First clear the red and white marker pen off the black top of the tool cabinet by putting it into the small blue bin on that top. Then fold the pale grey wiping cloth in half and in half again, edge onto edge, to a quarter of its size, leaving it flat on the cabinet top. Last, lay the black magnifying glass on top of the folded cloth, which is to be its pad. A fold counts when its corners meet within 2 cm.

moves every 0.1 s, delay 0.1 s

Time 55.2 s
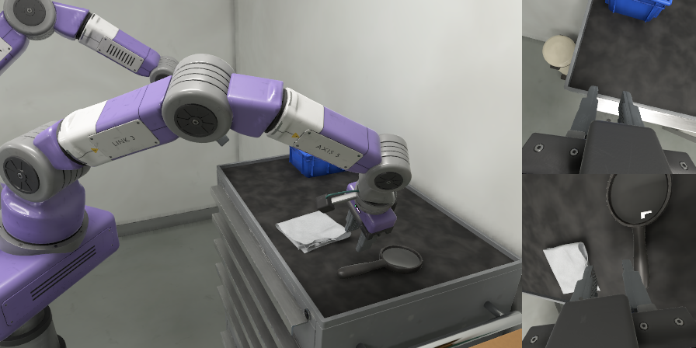C526 R548623427499593537535535413040e479541399 L473606522552582524542500409031e379522490

R510505491482500495504
R511504492483500495500
R510504492484500495500
R507503494487500496500
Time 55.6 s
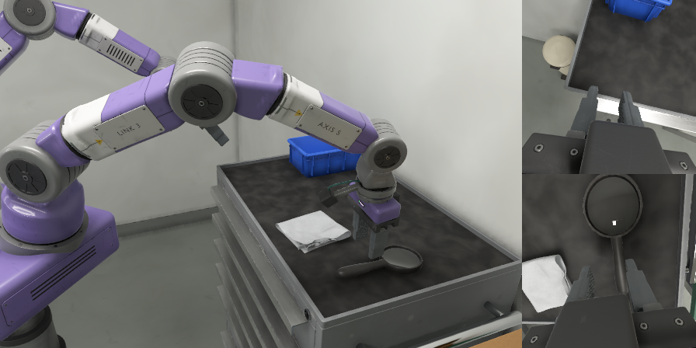C526 R552625423507599510537506407044e479538407 L473606522552582524542500409031e379522490

R504502496491500497500
R502500498
hold
hold
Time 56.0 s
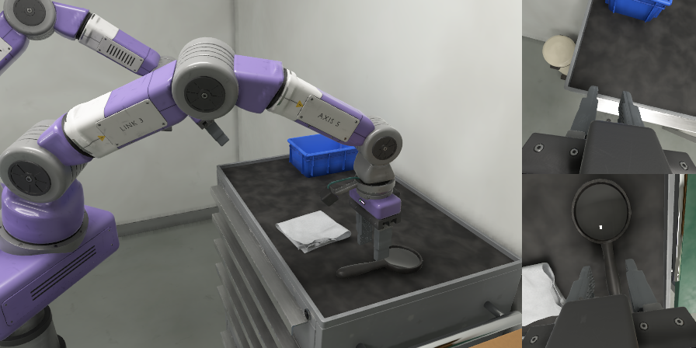C526 R553625422509599504537501407044e479538409 L473606522552582524542500409031e379522490

hold
R490501509501499502495
R479501518502498504485
R470500525503497506500
R464501529503497507478
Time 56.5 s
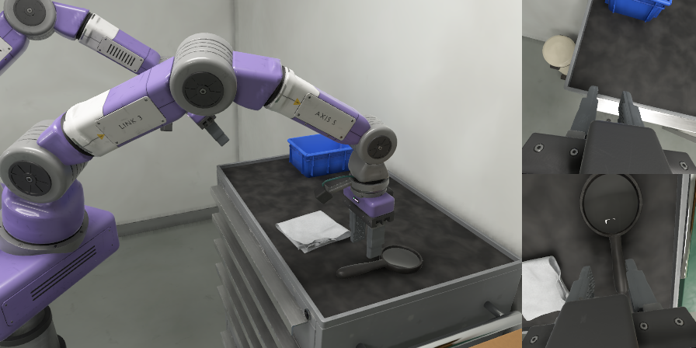C526 R545625429504600507540505408044e477534410 L473606522552582524542500409031e379522490

R464504530503497507500
R469506528503498507500
R479509522
R489510516
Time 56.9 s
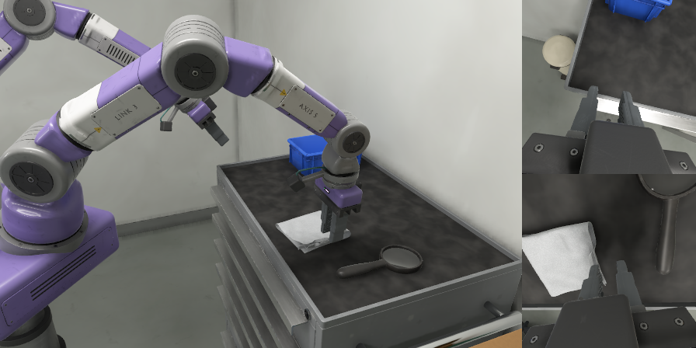C526 R533627440495599511542512410022e475530413 L473606522552582524542500409031e379522490

R496507508
hold
R500500500
hold
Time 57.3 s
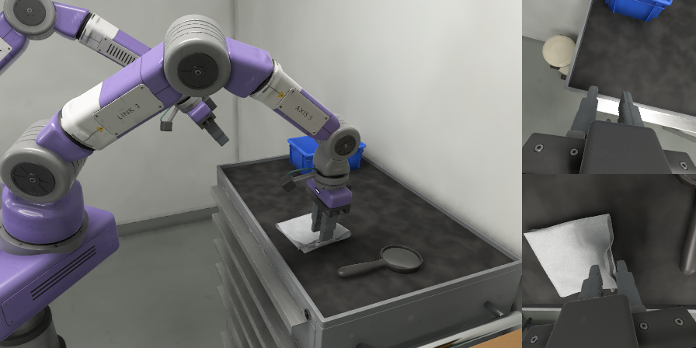C526 R531630443495599511542512410022e476530414 L473606522552582524542500409031e378522490

R500501501
R500506501
R500512501e505507497
R499514501
R499513501
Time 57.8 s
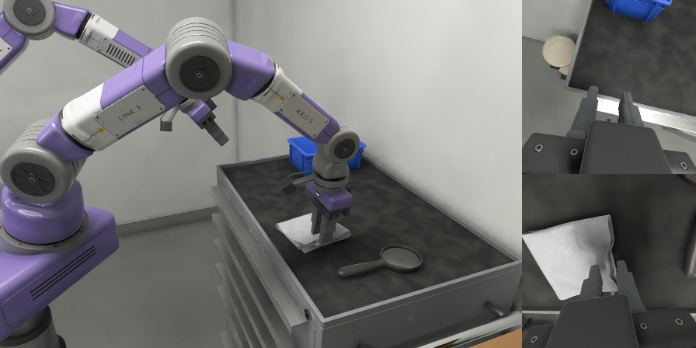C526 R531633444495599511542512410022e477533413 L473606522552582524542500409031e379522490

R499508501
hold
hold
R500500500500499500478
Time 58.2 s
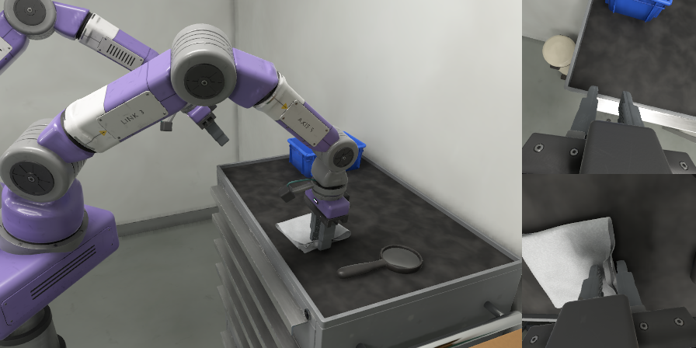C526 R531636444495599511542512410022e478534414 L473606522552582524542500409031e379522490

R500500500
hold
hold
hold
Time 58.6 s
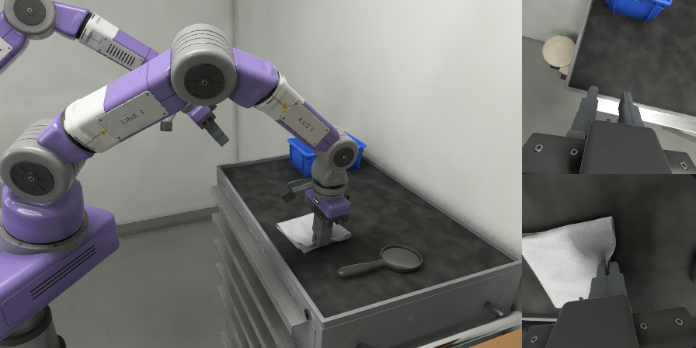C526 R531636444495599511542512410003e478533414 L473606522552582524542500409031e379522490

hold
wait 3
R499495501504501502500
R498488502508502504500
R497483505511502505500
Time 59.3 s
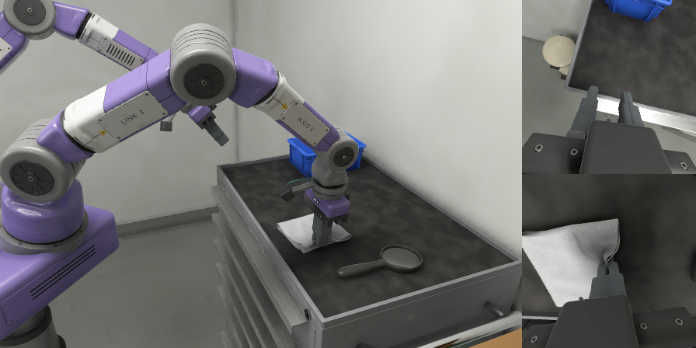C526 R530634444493599515541516410003e477533411 L473606522552582524542500409031e379522490

R496482507513501505500
R495482508513501505500
R495484508512501505500
R496488507510501505500
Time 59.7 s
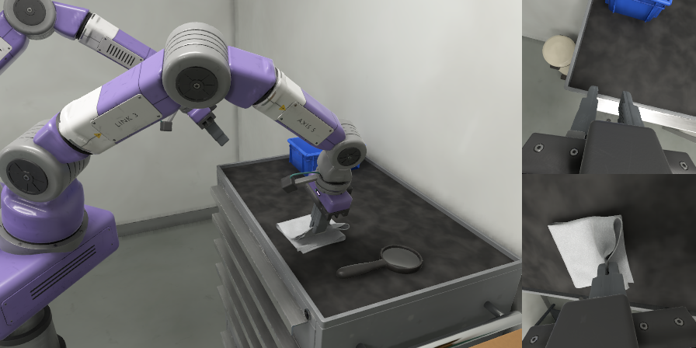C526 R528626447486593534537537415003e476532406 L473606522552582524542500409031e379522490

R497492505507501503500
hold
R499499501501500501500
hold
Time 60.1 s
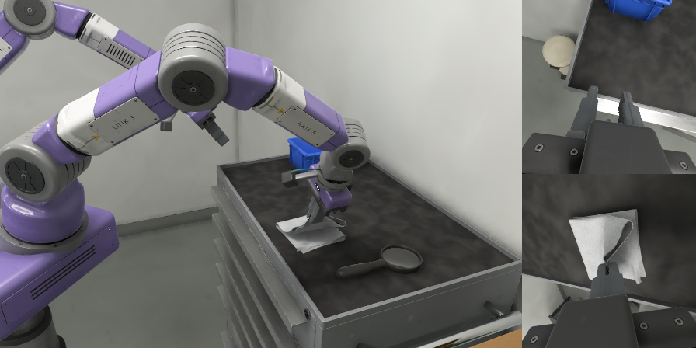C526 R527623449483590540535544417003e476533404 L473606522552582524542500409031e379522490

hold
hold
hold
R500503499505501502500
R500507497510502504500
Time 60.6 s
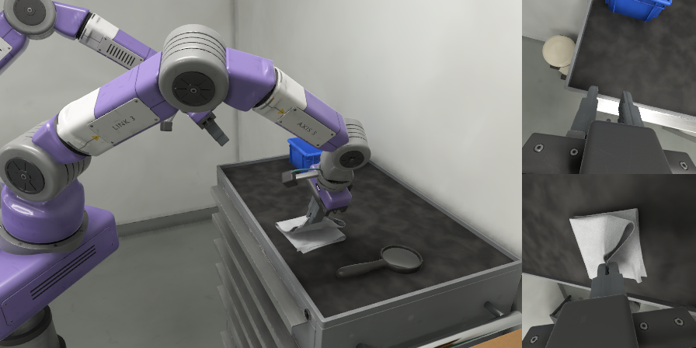C526 R527623449482589541535545418003e477534403 L473606522552582524542500409031e379522490

R500510496514503505500
R500511495516503506500
R500512494517503506500
R501513493516503506500
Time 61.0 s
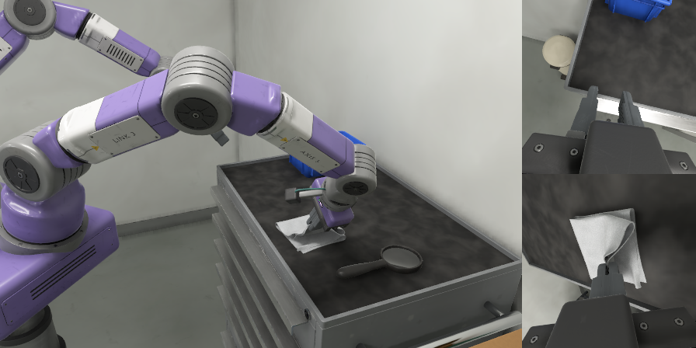C526 R527628447477577559527564428003e479544394 L473606522552582524542500409031e379522490

R502512493513502505500
R502509494509501503500
R500504497504501501500
R500501499
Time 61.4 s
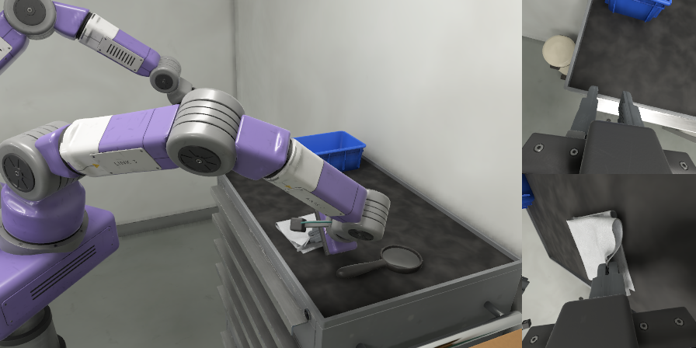C526 R528633444475565572521576439003e481553390 L473606522552582524542500409031e379522490

R500500500500500500500
hold
hold
hold
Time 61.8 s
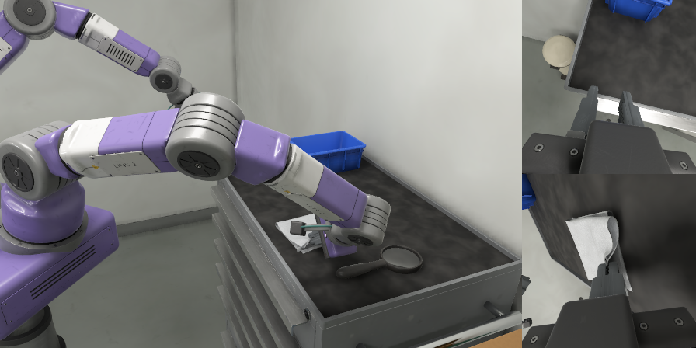C526 R528633444475564572521577439003e481554390 L473606522552582524542500409031e379522490

R500499500500500500511
hold
R500500500
hold
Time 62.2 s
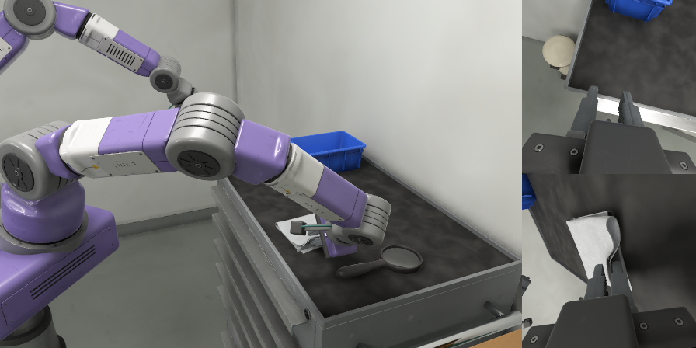C526 R528633444475564572521577439014e481553390 L473606522552582524542500409031e379522490

hold
hold
R505495490
R510488480
R511477478
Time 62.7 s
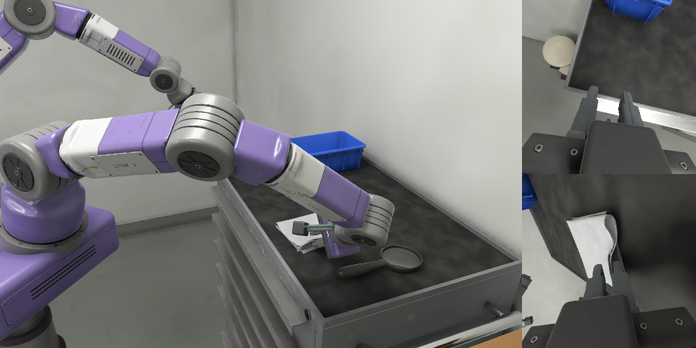C526 R530630440475564572521577439014e481554389 L473606522552582524542500409031e379522490

R510469481499500500506
R512474484495500497500
R514486487490500495511
R514496491486500493500
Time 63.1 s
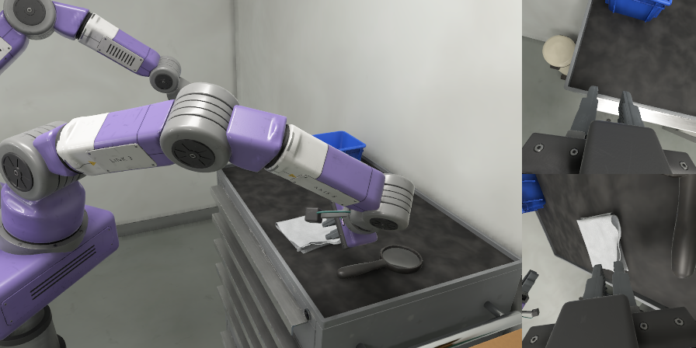C526 R536620432479573565525568431025e480549390 L473606522552582524542500409031e379522490

R514502493484499492505
R513505493483500492500
R514505492483500491505
R515505492483500491500
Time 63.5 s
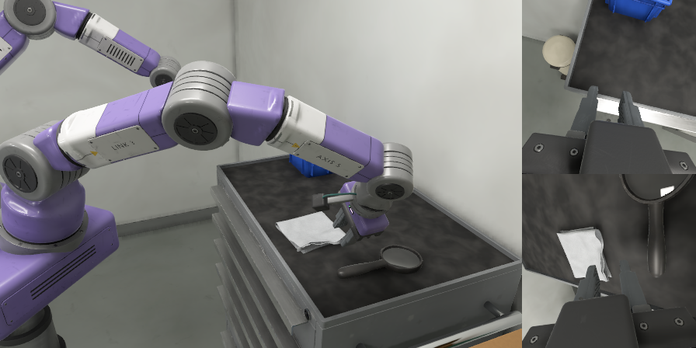C526 R542622428489589544533545417035e479542396 L473606522552582524542500409031e379522490

R515506492483500491505
R516506492483500491500
R515505492483500492505
R515504492483500492500
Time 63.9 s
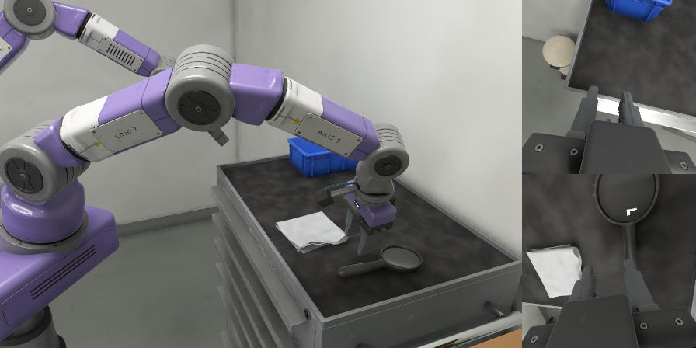C526 R549624425501598520537518409045e479539403 L473606522552582524542500409031e379522490

R514504493484500492500
R510503495488500494500
R507502496492500496500
R504501497496500498500
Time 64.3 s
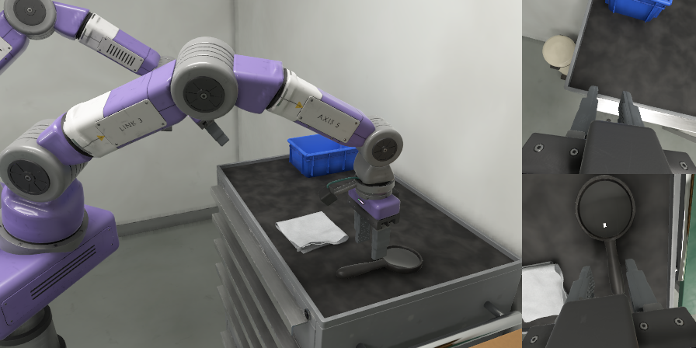C526 R553625423509599504538501407045e479537409 L473606522552582524542500409031e379522490

hold
hold
hold
R502508502500501500500
R504516503500503500500
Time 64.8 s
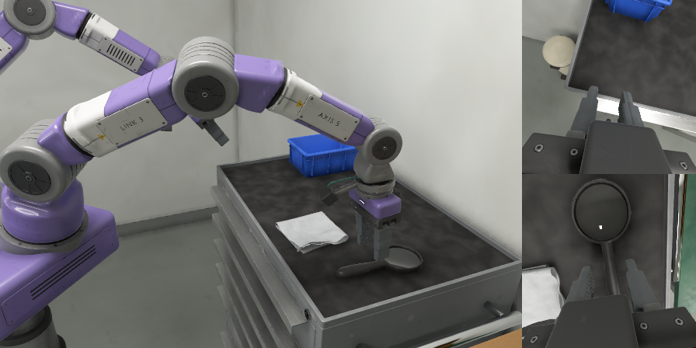C526 R553625423510599504537500407045e480538410 L473606522552582524542500409031e379522490

R504520502
R504519501
R503516501
R502513501
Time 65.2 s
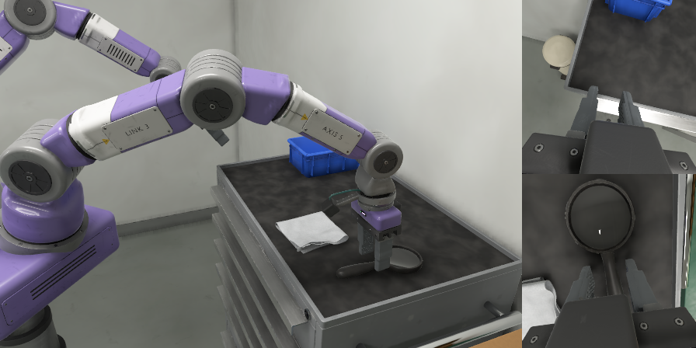C526 R555634424509599504535500406045e483544411 L473606522552582524542500409031e379522490

R501507501
R500503500
hold
R500500500500500500460
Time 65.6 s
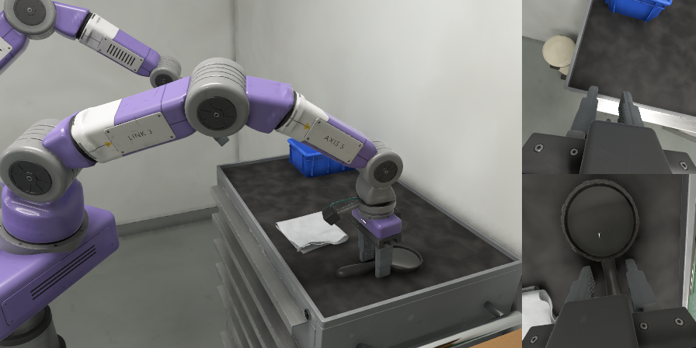C526 R556636424510599504535500406045e483545411 L473606522552582524542500409031e379522490

R500500500500500500460
R500500500500500500460
hold
hold
hold
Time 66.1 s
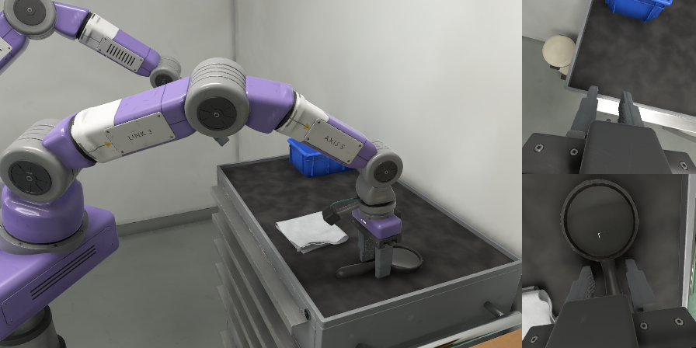C526 R556636424510599504535500406039e483545411 L473606522552582524542500409031e379522490

hold
R500500500500500500468
hold
hold
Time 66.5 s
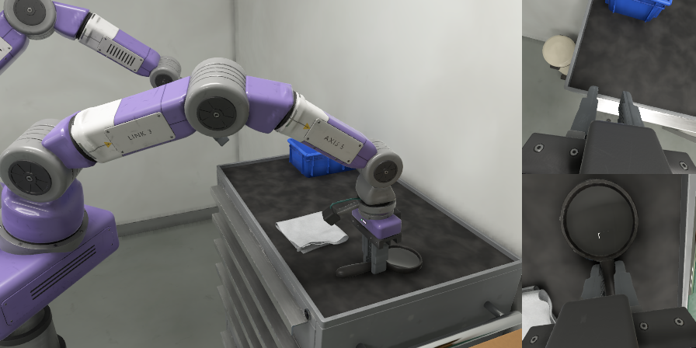C526 R556636424510599504535500406018e483545411 L473606522552582524542500409031e379522490

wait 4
R500485500
R499470501500501500500
R494463507500503500500e490478499
R487467513500507501500
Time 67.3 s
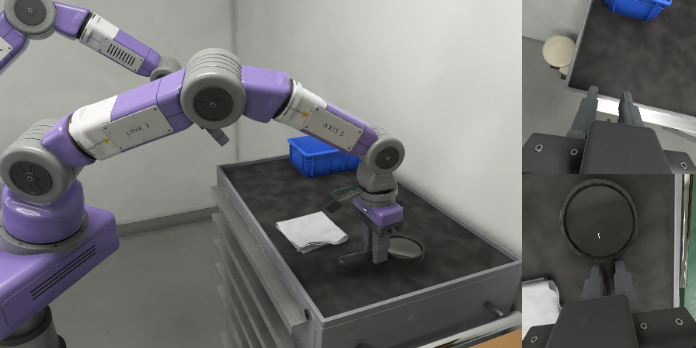C526 R554626425510599504533500406018e480539411 L473606522552582524542500409031e379522490

R482478518500512502500
R478490522500516502500
R475498525500518502500
R473499526501519503500
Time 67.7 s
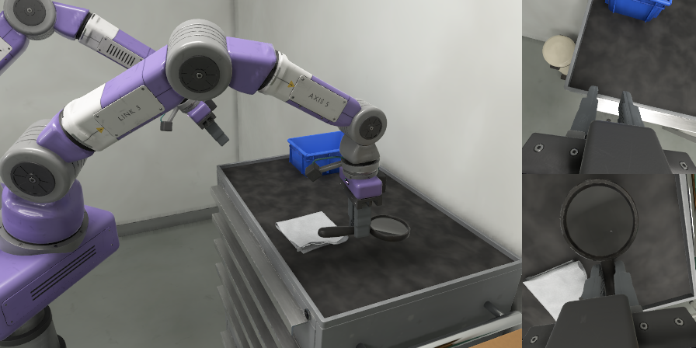C526 R544620436507600502508501400018e475530415 L473606522552582524542500409031e379522490

R472499527501519503500
R472500527500519502500
R472500527500518502500
R473499527501518503500
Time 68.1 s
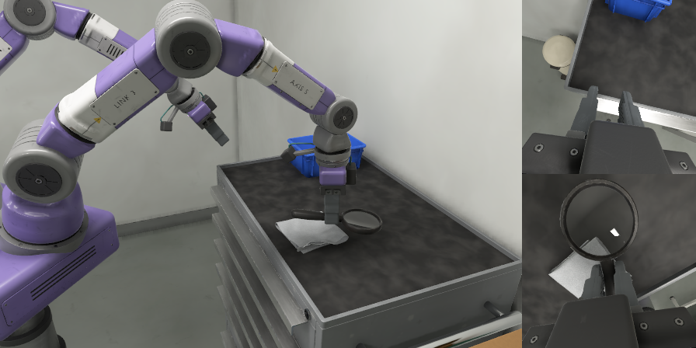C526 R533620446505600501482501402018e471523421 L473606522552582524542500409031e379522490

R473499527501519503500
R473500527500519502500
R473500528500518502500
R473501526501518503500
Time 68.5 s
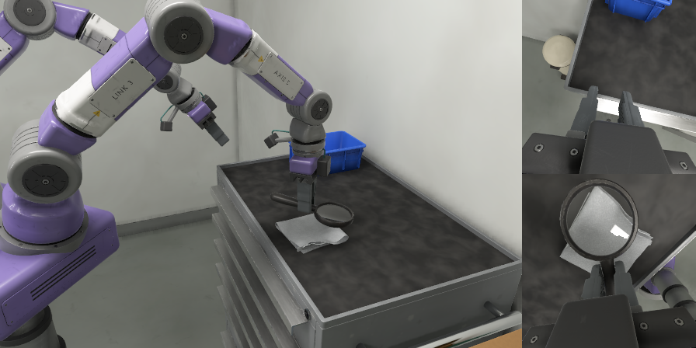C526 R519620460500600501452501412018e467519426 L473606522552582524542500409031e379522490

R478506521501515502500
R484512514500512501500
R492520506500507501500
R499525497
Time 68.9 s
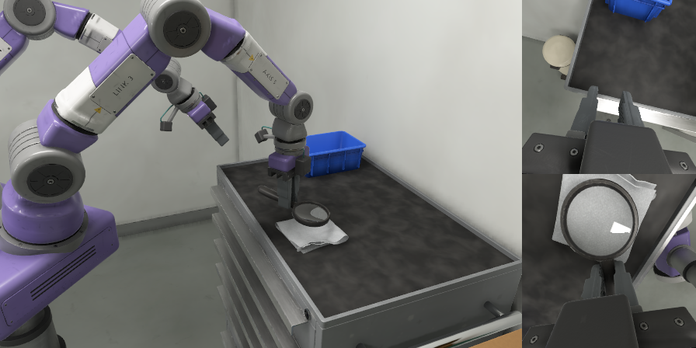C526 R513626464499600501440500420018e467520430 L473606522552582524542500409031e379522490

R505519489
R507510485
R506505487498500497500e503502496
R504506491496500494500
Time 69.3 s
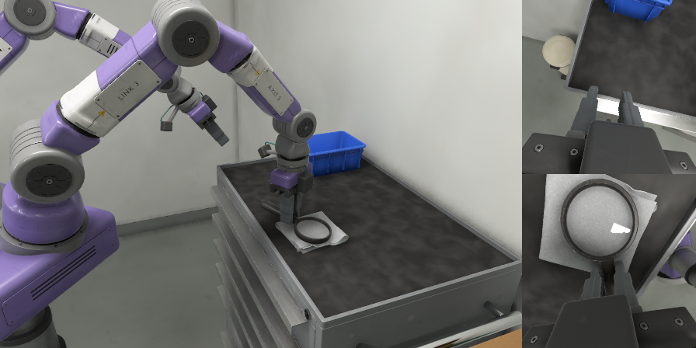C526 R516632459501600499440500420018e469523429 L473606522552582524542500409031e379522490

R502507496495500493500
R501506499495500494500
hold
R500501499499500499500
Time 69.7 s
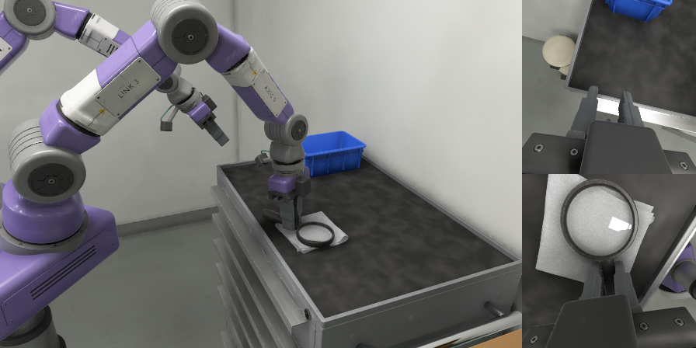C526 R516634458508600494440500420018e468522432 L473606522552582524542500409031e379522490

hold
hold
R500500501500500500516
L500500500
hold
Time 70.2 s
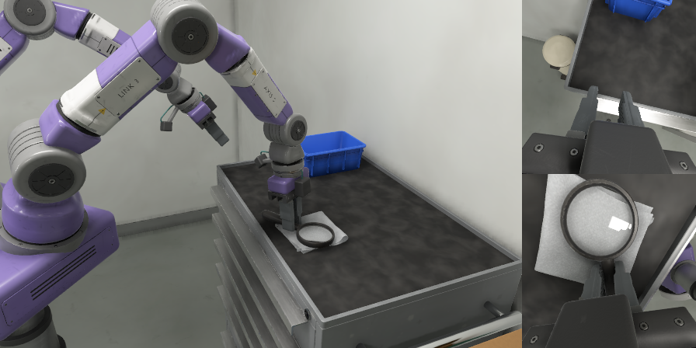C526 R516634458508599494440500420026e468522433 L473606522552582524542500409031e379522490

hold
R500497500
R500485500
R498472499500500500512
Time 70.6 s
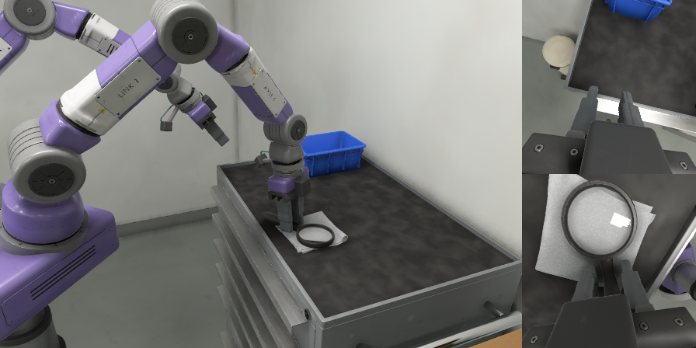C526 R516633458508599494440500420034e467521432 L473606522552582524542500409031e379522490

R491460496
R483455492500500500516
R476457489
R474463488499500500510
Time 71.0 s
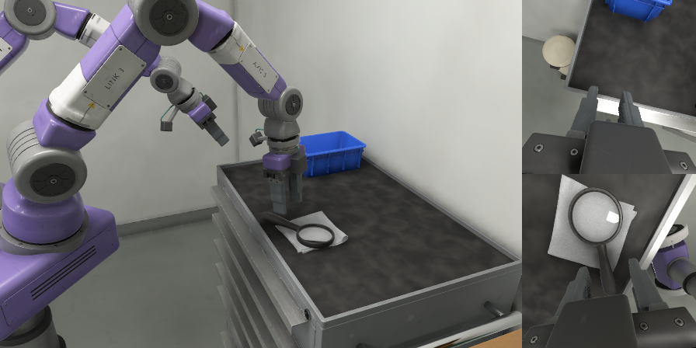C526 R511616456509599494440501420062e456509424 L473606522552582524542500409031e379522490

R478472490
R485481493
R492491496500500501500
hold
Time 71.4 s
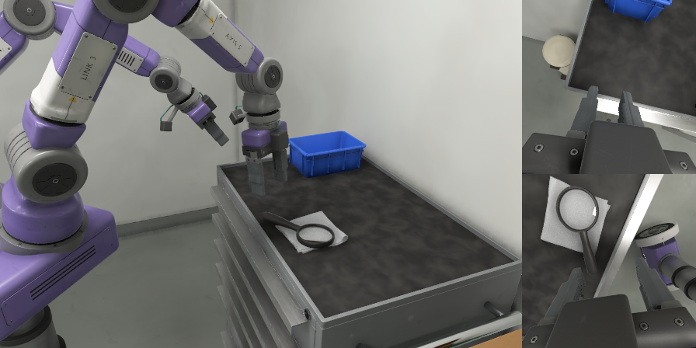C526 R503604452509599494440500420070e448504418 L473606522552582524542500409031e379522490

hold
hold
R500500500
hold
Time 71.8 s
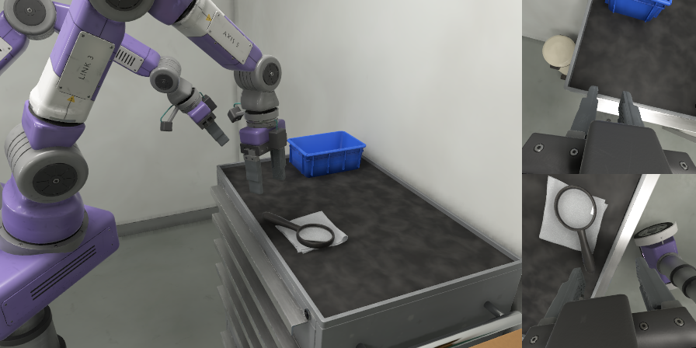C526 R503604452508599494440500420070e448504418 L473606522552582524542500409031e379522490

hold
hold
hold
hold
